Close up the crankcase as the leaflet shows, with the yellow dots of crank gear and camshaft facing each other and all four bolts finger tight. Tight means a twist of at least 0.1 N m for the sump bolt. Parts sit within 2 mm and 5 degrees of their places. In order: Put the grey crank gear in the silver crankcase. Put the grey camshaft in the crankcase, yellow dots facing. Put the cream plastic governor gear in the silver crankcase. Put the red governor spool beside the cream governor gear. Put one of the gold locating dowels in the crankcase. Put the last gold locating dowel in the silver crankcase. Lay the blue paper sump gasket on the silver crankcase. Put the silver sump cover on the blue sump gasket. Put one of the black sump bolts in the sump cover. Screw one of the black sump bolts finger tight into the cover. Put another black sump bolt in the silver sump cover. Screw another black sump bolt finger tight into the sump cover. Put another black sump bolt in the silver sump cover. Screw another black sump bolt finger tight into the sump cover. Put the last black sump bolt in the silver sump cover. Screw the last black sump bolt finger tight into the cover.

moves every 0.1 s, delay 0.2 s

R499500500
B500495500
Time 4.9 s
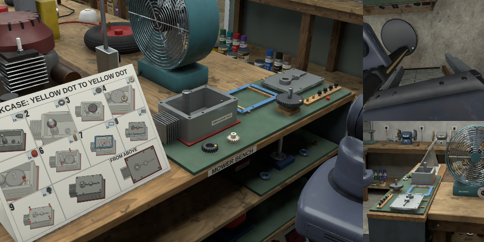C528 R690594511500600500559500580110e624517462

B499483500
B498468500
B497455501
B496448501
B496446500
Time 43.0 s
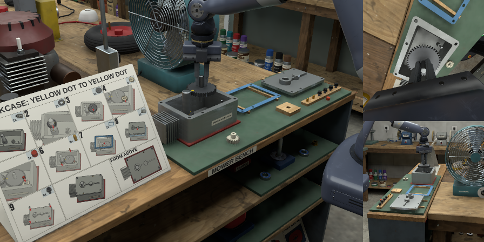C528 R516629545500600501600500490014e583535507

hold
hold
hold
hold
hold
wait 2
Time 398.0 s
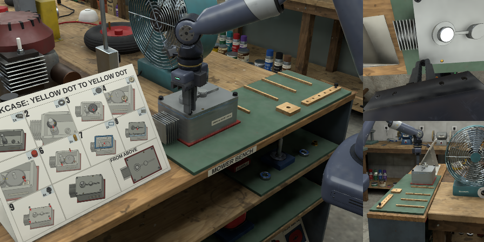C528 R506633514500600500564500577012e578535494

hold
R501500500500508500500
R501500500500523500500
R501500500500533500500
R501500500500536500500
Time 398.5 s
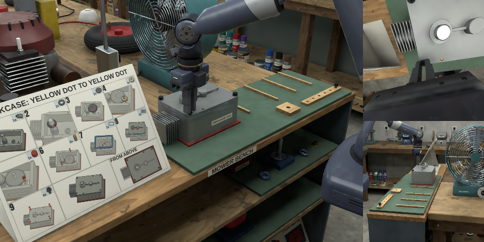C528 R506633514500600500573500568012e578535494

R501500500500537500500
R501500500500537500500
R501500500500537500500
R501500500500537500500
R501500500500536500500
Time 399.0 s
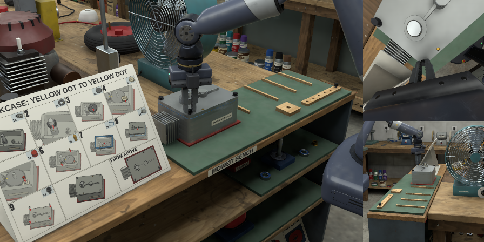C528 R506633514500600500600500506012e578535494

R501500500500537500500
R501500500500537500500
R501500500500537500500
R501500500500537500500
R501500500500537500500
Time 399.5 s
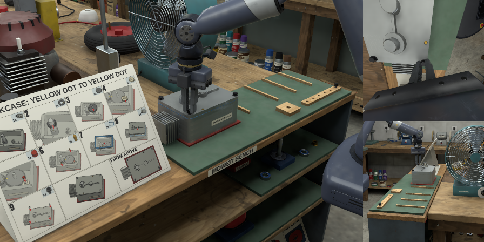C528 R506633514500600500581500441012e578535494

R501500500500537500500
R501500500500529500500
R501500500500513500500
hold
hold
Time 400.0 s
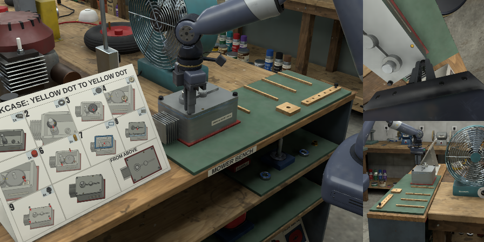C528 R506633514500600500533500405012e578535494

R501499500500500500514
R501499500500500500508
hold
hold
hold
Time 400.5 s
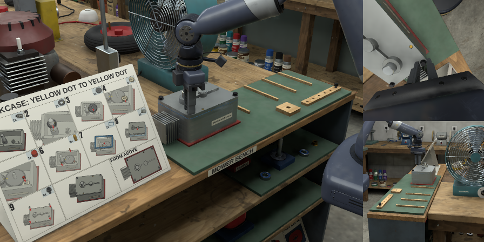C528 R506633514500600500532500405020e578535494

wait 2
R501499500500487500500
R501499501500463500500
R502500501500446501500
R502500500500441501500
R501499500500441500500
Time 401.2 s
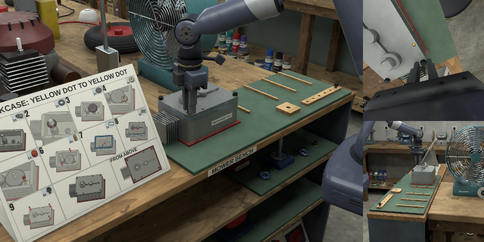C528 R506633514500600500564500423020e579534494

R501499500500440500500
R501499500500440500500
R501499500500441500500
R501499500500440500500
R502499501500441500500
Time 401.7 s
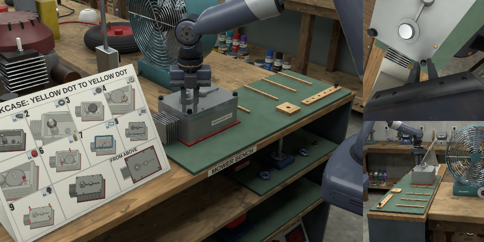C528 R506633514500600500597500524020e578535494

R502499501500440500500
R501500500500440500500
R501500500499441500500
R501499500499441500500
R501499500500453501500
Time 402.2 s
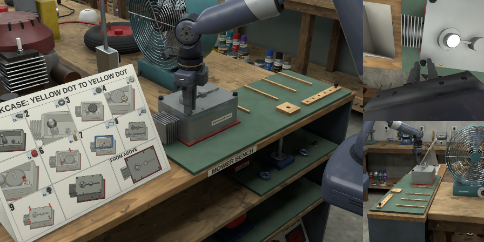C528 R506633514500600500521500598020e578535494

R501499500500477501500
R502499500500494500500
hold
hold
hold
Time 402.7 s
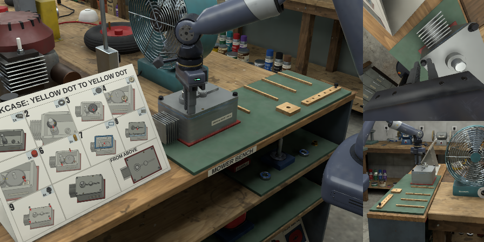C528 R507633514500600499468501595020e578535494

R501499500500500500493
hold
R501499501500500500494
R501499500500500500495
hold
R501499500500500500496
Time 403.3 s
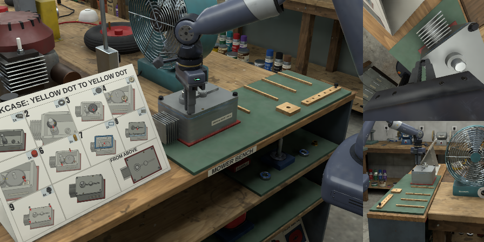C528 R506633514500600499467501595012e578535494

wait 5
R501499500500509500500
R501499500500525500500
R501499500500536500500
R501499500500539500500
R501499500500540500500
R501499500500540500500
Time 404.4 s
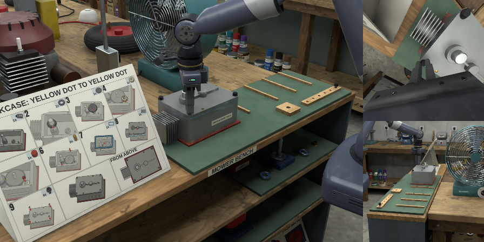C528 R506633514500600499506501600012e578535494

R501499500500539500500
R501499500500539500500
R501499500500539500500
R501499500500539500500
R501499500500540500500
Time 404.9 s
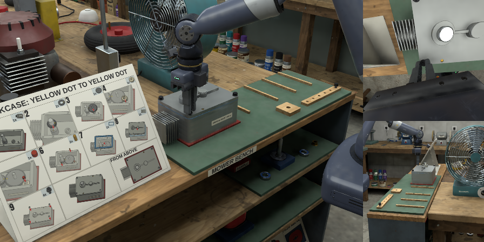C528 R506633514500600499573501569012e578535494

R501499500500540500500
R501499500500540500500
R501499500500540500500
R501499500500540500500
R501499500500540500500
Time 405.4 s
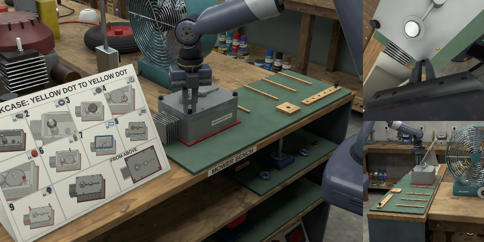C528 R506633514500600499600500501012e579534494

R501499500500540500500
R501499500500539499500
R501499500500539499500
R501499500500540500500
R501499500500540500500
